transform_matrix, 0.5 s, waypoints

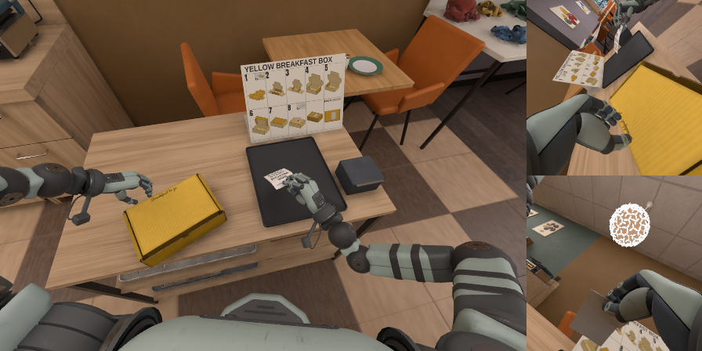R 468 -39 905, 62 72 -32, 31 16 94, 0, tips 12 33 104, 17 42 105, 3 43 105, -10 42 101. L 399 370 893, 3 -2 -100, -69 72 -4, 26, tips 13 -20 105, 18 -59 105, 4 -59 105, -11 -59 102. Base. Head 4 55. Camera 125 6 1430, 57 4 -82, 7 -100 0
right matrix: -0.723 0.308 0.618 0.468 0.679 0.157 0.717 -0.039 0.124 0.938 -0.322 0.905; gripper: 0.000; thumb: 0.012 0.033 0.104; index: 0.017 0.042 0.105; middle: 0.003 0.043 0.105; ring: -0.010 0.042 0.101
left matrix: -0.725 -0.688 0.028 0.399 -0.689 0.725 -0.024 0.370 -0.003 -0.037 -0.999 0.893; gripper: 0.026; thumb: 0.013 -0.020 0.105; index: 0.018 -0.059 0.105; middle: 0.004 -0.059 0.105; ring: -0.011 -0.059 0.102
base: 0.000 0.000 0.000
head: 0.071 0.960

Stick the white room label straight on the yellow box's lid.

right matrix: -0.726 0.307 0.615 0.439 0.676 0.159 0.719 0.080 0.123 0.938 -0.323 0.907; thumb: 0.014 0.043 0.100; index: 0.017 0.036 0.103; middle: 0.004 0.042 0.104; ring: -0.010 0.041 0.101
left matrix: -0.725 -0.688 0.028 0.399 -0.689 0.725 -0.024 0.370 -0.004 -0.037 -0.999 0.893; gripper: 0.025; thumb: 0.013 -0.020 0.104; ring: -0.011 -0.060 0.102
base: 0.000 0.000 -0.001
head: 0.069 0.960
